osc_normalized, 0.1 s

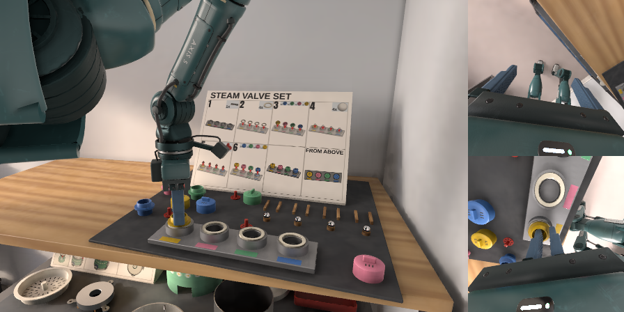R 305 -356 875, 0 0 -100, -99 11 0, 15. L 398 124 1057, 0 0 -100, 0 -100 0, 110. Base. Camera -245 -308 1141, 93 -27 -26, -28 -96 -1

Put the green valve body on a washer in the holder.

[0.001, -0.001, 0.037, 0.000, 0.000, 0.000, 0.73, 0.000, 0.000, 0.000, 0.000, 0.000, 0.000, -1.00, 0.000, 0.000, 0.000]
